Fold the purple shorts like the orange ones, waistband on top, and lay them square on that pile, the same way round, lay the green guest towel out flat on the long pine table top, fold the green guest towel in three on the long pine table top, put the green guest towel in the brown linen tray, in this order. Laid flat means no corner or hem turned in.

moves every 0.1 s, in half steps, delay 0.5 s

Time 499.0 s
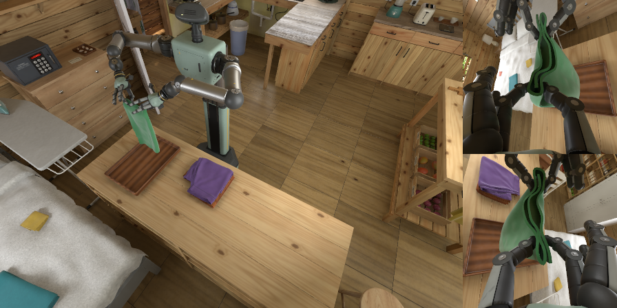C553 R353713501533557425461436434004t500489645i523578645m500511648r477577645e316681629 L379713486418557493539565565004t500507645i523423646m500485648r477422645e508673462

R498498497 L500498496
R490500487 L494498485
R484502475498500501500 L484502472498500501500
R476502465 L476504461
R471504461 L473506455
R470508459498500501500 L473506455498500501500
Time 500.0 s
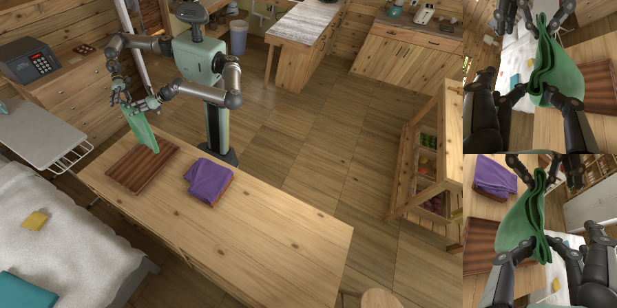C553 R350713496533556424461435435004t500489645i523578645m500511648r477577645e315681625 L376713480418557493539565565004t500507645i523423646m500485648r477422645e507674462

R475516459e497502458 L476514456e477506499
R475516459498500501500 L476516456
R475514459497502502500 L477516458498498501500
R473516460 L477518458497498502500
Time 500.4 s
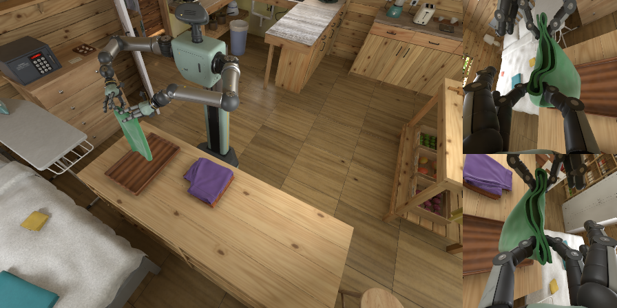C553 R343716486533556424461434435004t500489645i523578645m500511648r477577645e314683617 L369716470417556493539566564004t500507645i523423646m500485648r477422645e503677462

R475518459498500501500 L477518458
R477520458498500501500 L477520458
R478522460497502502500 L479524459499498503500e472510504
R477524462 L480528461
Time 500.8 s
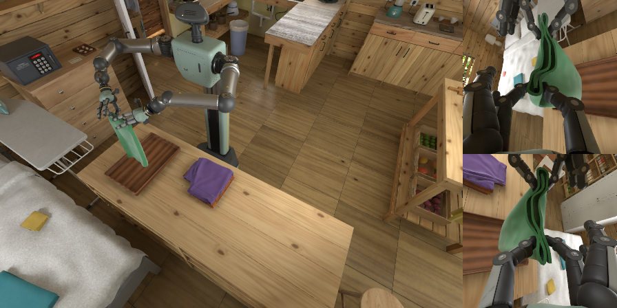C553 R336720477532555423462433436004t500489645i523578645m500511648r477577645e313684608 L362719461417555492539567563004t500507645i523423646m500485648r477422645e498678462

R479526466 L483526461497500502500
R481526465498500501500 L484528463
R481528465e511506455 L484528463
R482532464497502504500 L483532461498498501500
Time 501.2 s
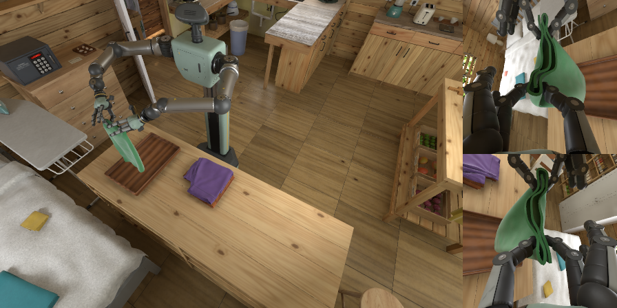C553 R330724467532555422463432437004t500489645i523578645m500511648r477577645e314686600 L356724451417555491538568562004t500507645i523423646m500485648r477422645e492682462

R485528469 L486528467497498502500
R490524478 L491522475
R495510487 L498508488
L503500496
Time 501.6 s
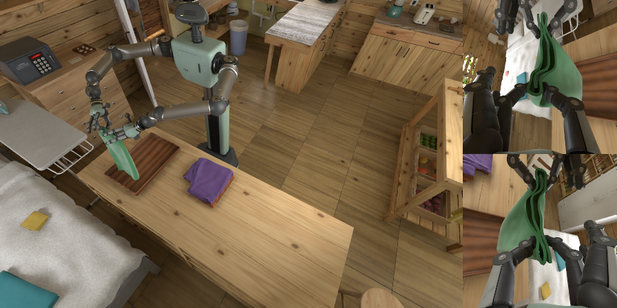C553 R325730459531553422463431438004t500489645i523578645m500511648r477577645e315689591 L351730443416554490537569561004t500507645i523423646m500485648r477422645e487684463

hold
hold
hold
R503498501
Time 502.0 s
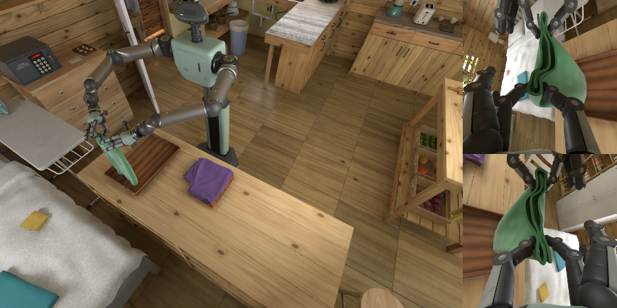C553 R321737451530553421464430439004t500489645i523578645m500511648r477577645e317690584 L347737435416553490537570561004t500507645i523423646m500485648r477422645e481688465

hold
hold
hold
hold
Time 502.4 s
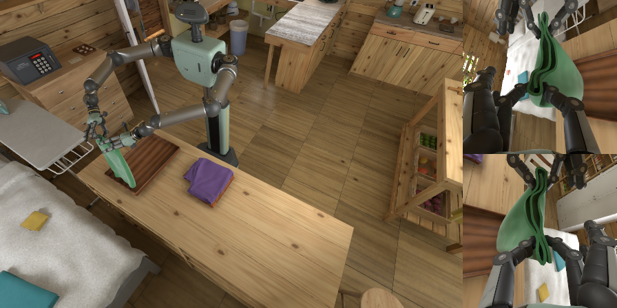C553 R320738451530553421464430439004t500489645i523578645m500511648r477577645e317691583 L346737435416553489537571561004t500507645i523423646m500485648r477422645e480688465

hold
hold
L504498500
hold
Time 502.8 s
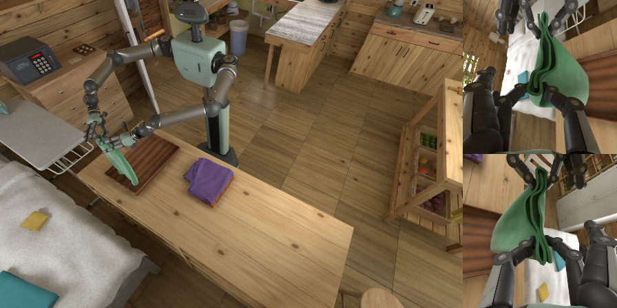C553 R320738451530553421464430439004t500489645i523578645m500511648r477577645e317691583 L346737435416553489537571561004t500507645i523423646m500485648r477422645e480688465

hold
hold
hold
hold
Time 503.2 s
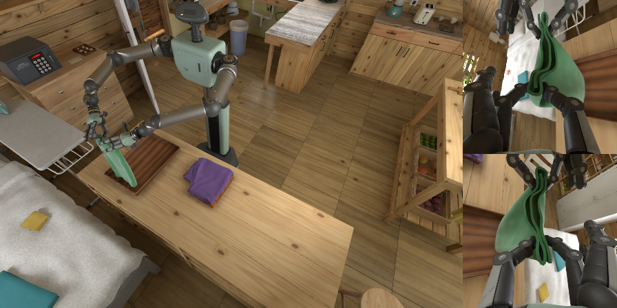C553 R320738451530553421464430439004t500489645i523578645m500511648r477577645e317691583 L346737435416553489537571561004t500507645i523423646m500485648r477422645e480688465

hold
hold
hold
hold
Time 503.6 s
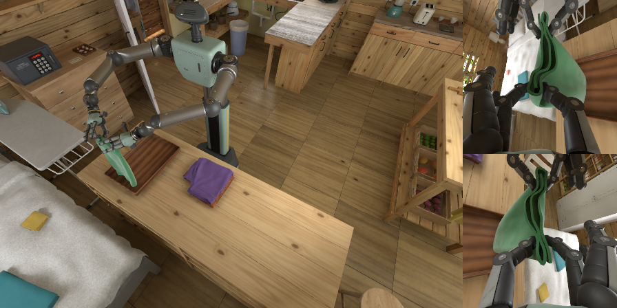C553 R320738451530553421464430439004t500489645i523578645m500511648r477577645e317691583 L346737435416553489537571561004t500507645i523423646m500485648r477422645e480688465

hold
hold
hold
hold
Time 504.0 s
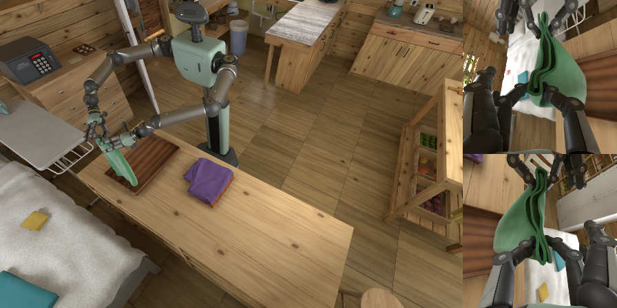C553 R320738451530553421464430439004t500489645i523578645m500511648r477577645e317691583 L346737435416553489537571561004t500507645i523423646m500485648r477422645e480688465

hold
hold
hold
hold
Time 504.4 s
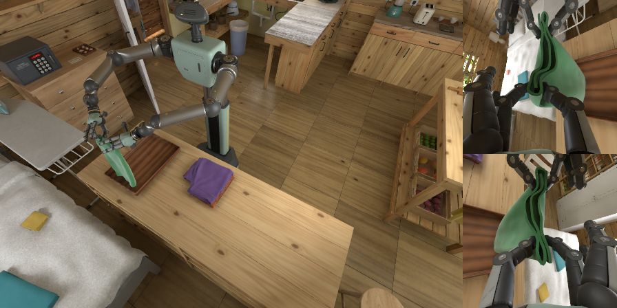C553 R320738451530553421464430439004t500489645i523578645m500511648r477577645e317691583 L346737435416553489537571561004t500507645i523423646m500485648r477422645e480688465

hold
hold
hold
hold
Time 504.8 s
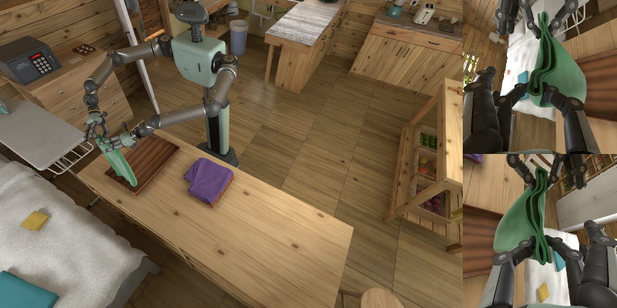C553 R320738451530553421464430439004t500489645i523578645m500511648r477577645e317691583 L346737435416553489537571561004t500507645i523423646m500485648r477422645e480688465

hold
R506504506 L507506505
R508514510 L509514511
R510526515 L513526516
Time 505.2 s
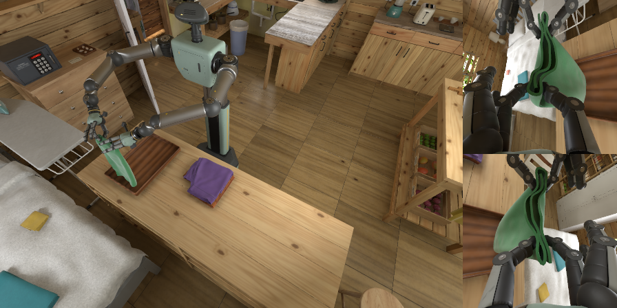C553 R320738451530553421464430439004t500489645i523578645m500511648r477577645e317691583 L346737435416553489537571561004t500507645i523423646m500485648r477422645e480688465

R512532521 L514534517
R513534523500500500500 L517536518
R513534523 L518534520
R515534524 L517534523502500499500
R514534524502500499500 L517534523e507516501
